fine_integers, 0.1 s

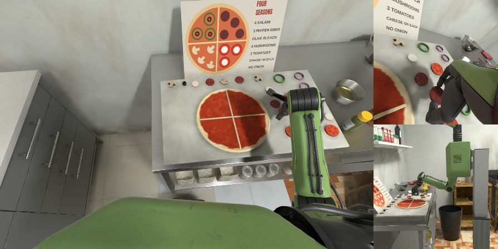R 509 -340 985, 0 0 -100, 78 -63 0, 21, tips 17 22 107, 17 71 108, 6 45 65, -10 42 58. Camera 114 4 1583, 47 3 -88, 7 -100 0
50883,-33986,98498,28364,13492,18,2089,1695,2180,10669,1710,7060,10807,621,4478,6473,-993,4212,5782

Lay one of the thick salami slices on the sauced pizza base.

51165,-32183,99085,27878,14475,19,559,1742,2481,10552,1781,6584,10664,623,4479,6464,-988,4135,5820
